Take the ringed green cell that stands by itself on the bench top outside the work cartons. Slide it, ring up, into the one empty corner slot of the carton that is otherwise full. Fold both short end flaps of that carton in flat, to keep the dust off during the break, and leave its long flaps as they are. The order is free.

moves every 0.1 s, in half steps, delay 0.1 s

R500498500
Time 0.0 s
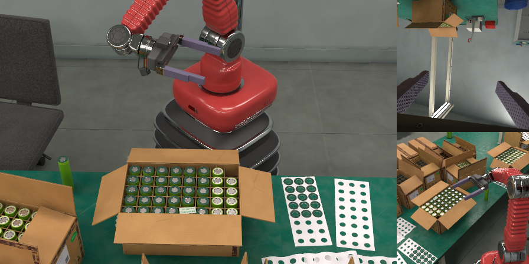C542 R511748595594509468533494594128

R492500499500500504500
R477502497499500508493
R453510494499502519500
R425518489498502532485
R400526486496500543500
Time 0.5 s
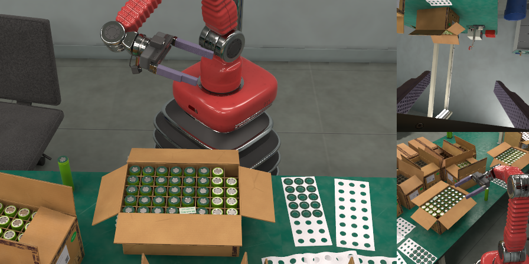C542 R504750594593519467534498594117

R384536484494496552493
R373542484495494556500
R371546483494492558492
R373552484493488560500
R375556484493486560493
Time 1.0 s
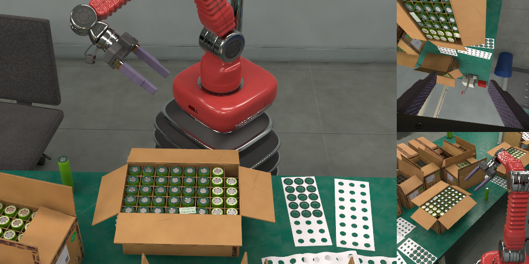C542 R471761590575558470524518595098

R375560484493482560500
R374564486493478562493
R379570486493476562500
R380574487495472561493
R385578486495470561500
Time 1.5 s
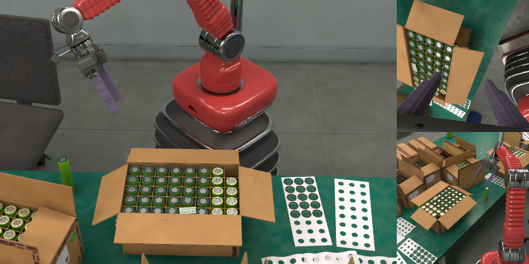C542 R438779586540588476491530595080

R389582486497468561492
R395586488498466559500
R399590488500462558495
R409586490501464556500
R425578489501466550500
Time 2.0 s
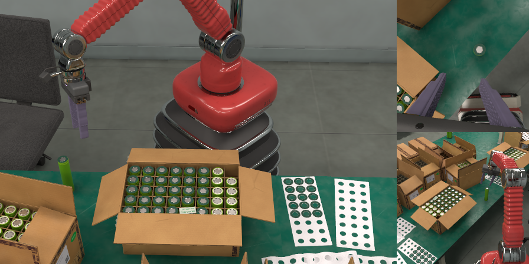C542 R412800583502598480452519586064

R447560494501474539500
R467540496500482526500
R484520496501490513500
R496506499500496506503
R500498500499500502500
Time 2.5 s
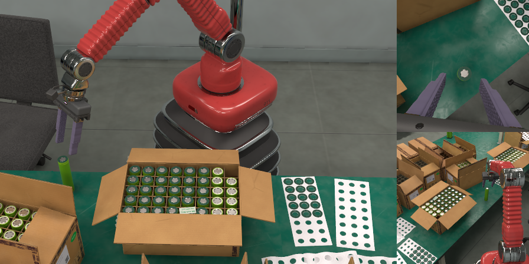C542 R398815581478595478431500573064

R500496500
hold
R500498500500500500497
hold
hold
hold
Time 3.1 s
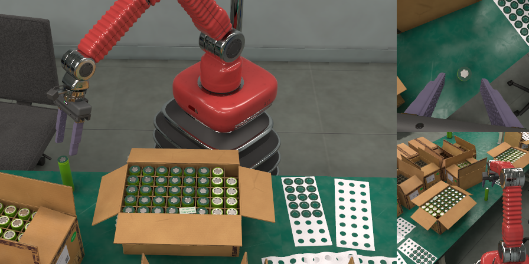C542 R398815581477595478431500573067

hold
R502496501
R500494500
hold
hold
R500498500500500500503
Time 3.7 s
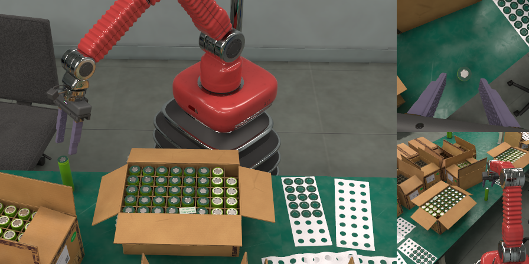C542 R398815581477595478431500573062

R498506499
R496514499500500500492
R493526497
R490536494500500500486
R490538494
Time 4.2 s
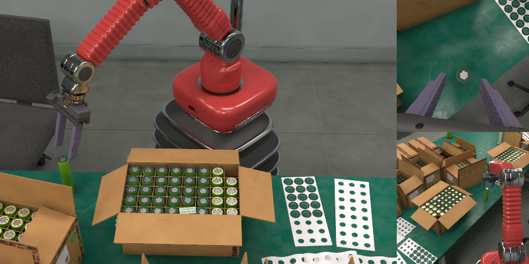C542 R397819580477595478431500573065

R490534494500500500481
R491526494
R495518496
R497506497
hold
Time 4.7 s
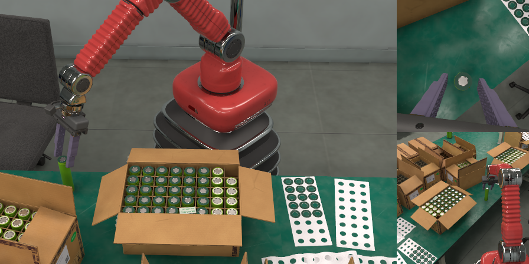C542 R395827578477595478431500573052

R500498500
R502498501500500500469
hold
R500496500
hold
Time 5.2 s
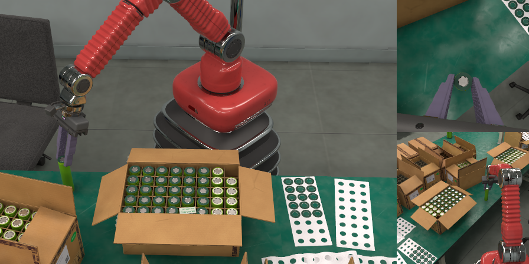C542 R395828578477595478431500573033

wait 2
R500484500
R500466500499496502500
R500436500499492502500
R500410500500490500500
R503392499500488500500
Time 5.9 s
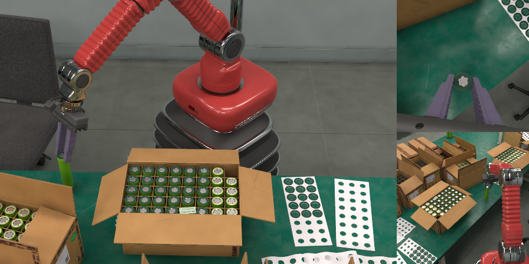C542 R395824578478595478430500571033

R508388497499486502500
R517390496499484502500
R530392495500484500500
R547400491500482500500
R564410487500482500500
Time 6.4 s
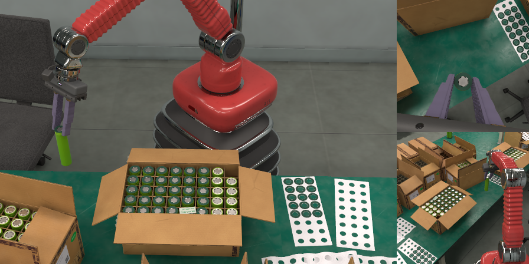C542 R399793578481595475420500561033

R581426485500482500500
R595442484500482500500
R604462483498482499500
R606474482498484499500
R608486483500484500500
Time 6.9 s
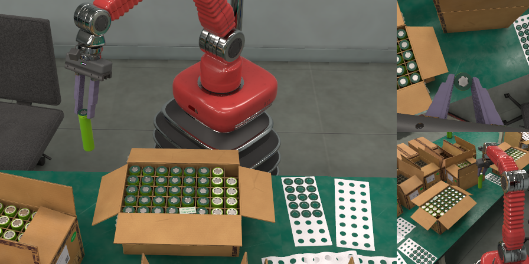C542 R422776574485595472411500546033

R611494482500486500500
R611498482501486498500
R610496484501486498500
R610496484499486497500
R610498484498486499500
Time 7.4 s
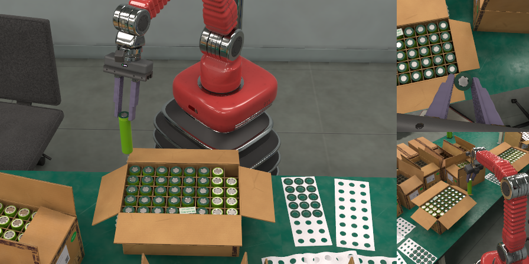C542 R448775570488595471406499535033

R609498481500486500500
R611496482501486498500
R610498484501486498500
R610496484499486497500
R610496484499486497500
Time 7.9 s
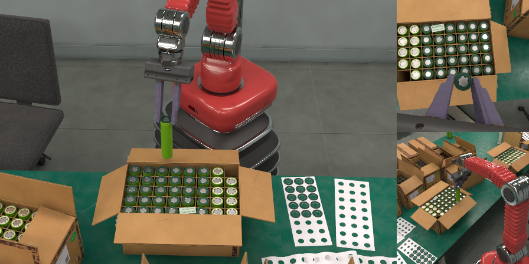C542 R481776565492595469402499522033

R610496484499486497500
R610498484500486500500
R608498483500486500500
R604496483499486497500
R592496485499488497500
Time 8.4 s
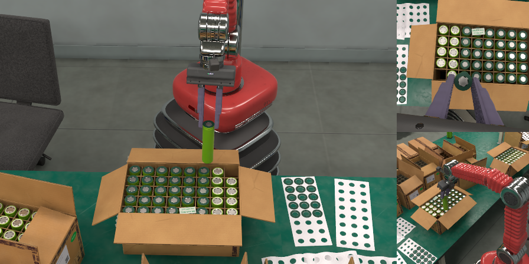C542 R510776561496595469400499509033

R566496490501492498500
R542496493501494498500
R519496497
hold
hold
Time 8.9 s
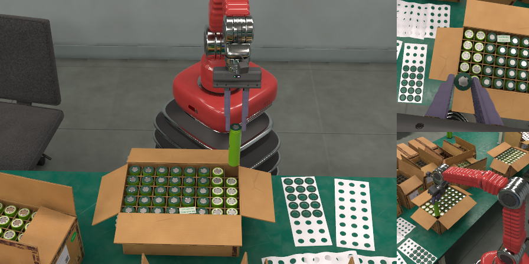C542 R526776558500595469400500502033

hold
hold
R494506500
R489518500
R489528500
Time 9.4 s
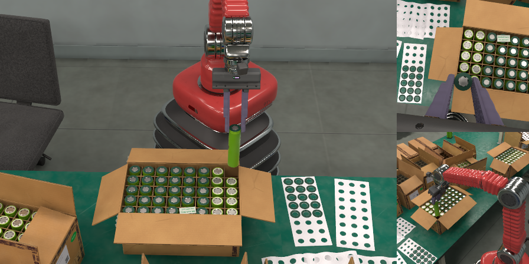C542 R525778558500595469400500502033

R493530501
R497534501
R499534502
R499536502
R500536500
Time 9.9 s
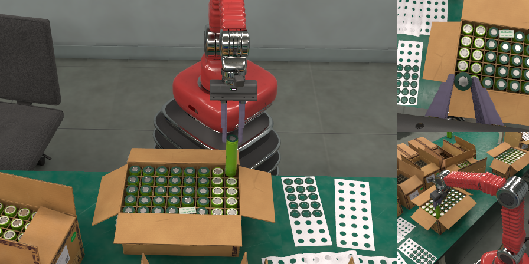C542 R524788558500595468400500502033

R500544500
R500552500
R499558502
R499558502
R499554502
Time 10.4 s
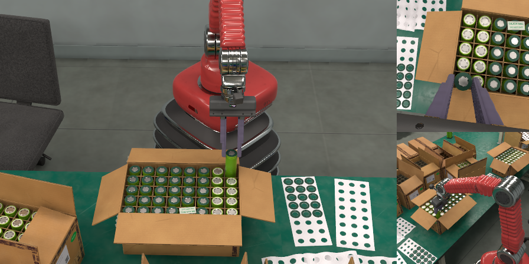C542 R524801558500595468400500502033

R499546502
R500532500
R499520502
R499508502
hold
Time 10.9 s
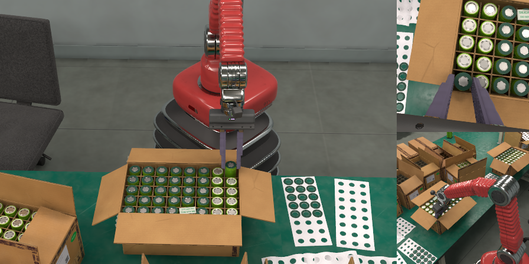C542 R524813558500595469400500502033

R500496500
hold
R500496500500500500514
R500496500498500499506
hold
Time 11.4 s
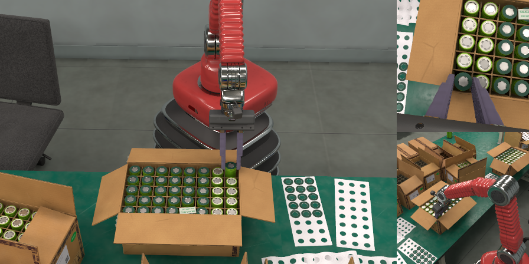C542 R524814558500595469400501502033

R499494502500500500500
hold
hold
hold
hold
R503488503500500500496
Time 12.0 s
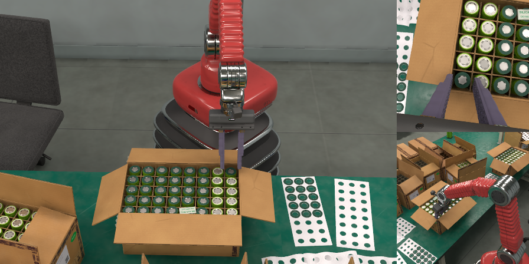C542 R524814558500595468400501502039

R510476506497500501485
R527466517
R546466529496500500484
R566476539
R577492546496500500485
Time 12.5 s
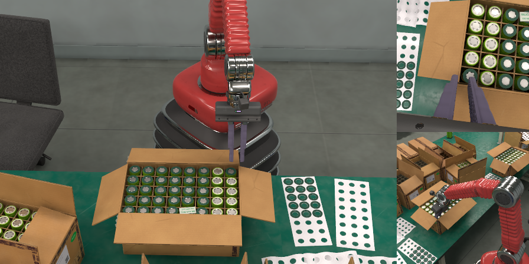C542 R530808562499594466400500502015

R571512537496500500500
R558528523496500499500
R538550502
R521566485
R509574473
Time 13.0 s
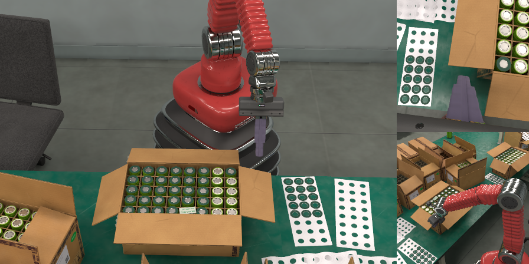C542 R546814569499593463400500502000

R500574468
R498574467
R499568470
R498548478
R499528487
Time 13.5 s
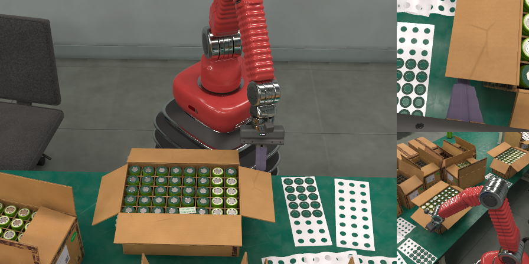C542 R547833562499593463400500502000

R500512494
hold
hold
hold
R497484501
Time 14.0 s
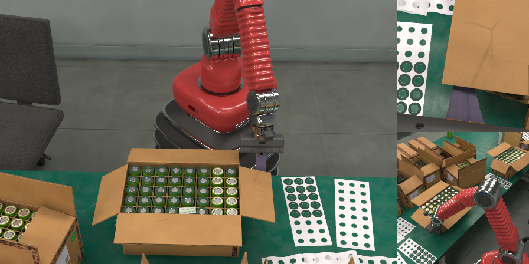C542 R547839559499593463400500502000

R497468501
R499444502
R499426502
R497414501
R496410500
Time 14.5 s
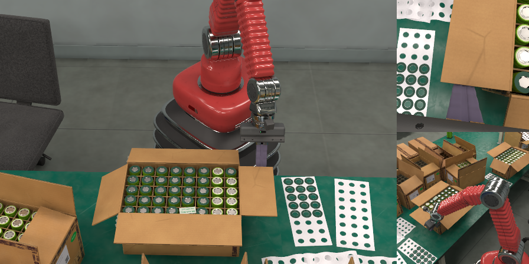C542 R547826560499593463400500502000

R489408500
R480412503
R461420500
R444432499
R430452498
